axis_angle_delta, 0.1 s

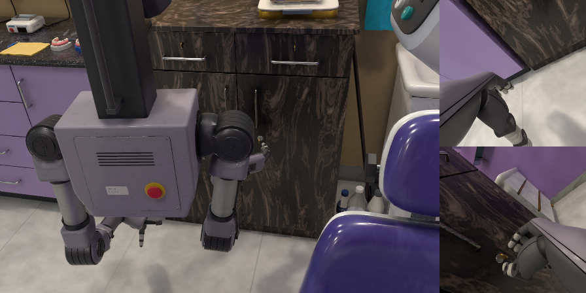R 559 -272 539, 100 -8 -4, -8 -99 -9, 32, tips 15 24 124, 23 70 125, 5 70 125, -11 40 66, -27 37 59. L 384 198 244, 2 16 -99, -96 -26 -7, 96, tips 15 12 123, 26 -105 124, 5 -106 125, -16 -106 122, -40 -102 103. Base. Camera -813 -292 1468, 82 10 -56, 8 -100 -6

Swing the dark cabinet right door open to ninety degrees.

right position: -0.8 0.3 0.0; rotation: -0.43 0.77 0.48 5.2; gripper: 3.1; thumb: 0.0 0.0 0.0; index: 0.0 -0.1 0.0; middle: 0.0 0.0 0.0; ring: 0.0 0.1 -0.1; little: 0.0 0.0 0.0
left position: 0.0 -0.1 0.0
base: 0.0 0.0 0.0
